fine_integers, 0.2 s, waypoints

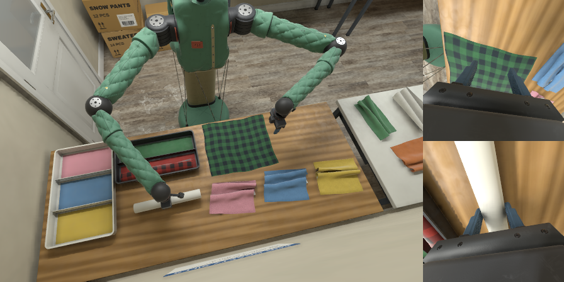R 936 -357 61, 0 0 -100, 100 2 0, 48. L 658 309 151, 0 1 -100, 100 1 0, 68. Base. Camera 1195 -181 1272, -42 9 -90, 20 98 1
93633,-35662,6142,21922,22458,36,4825,65762,30900,15126,-22044,-22286,-56,6756,0,0,0

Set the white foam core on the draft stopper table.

92726,-34493,10533,21928,22457,26,4443,64871,31138,15038,-22048,-22290,-69,6356,-6,-5,-2
